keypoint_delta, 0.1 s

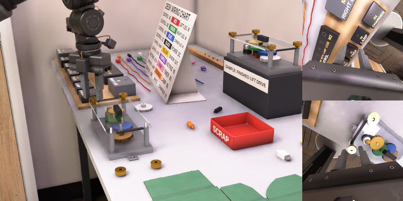R -178 375 1079, 0 100 0, 90 0 -44, 34. L -240 318 1390, 0 100 0, -81 0 -59, 35. Base. Camera 1272, -1 35 94, 100 3 0

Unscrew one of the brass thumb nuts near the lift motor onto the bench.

R500505502504501498496501503 L500500500 B500500500
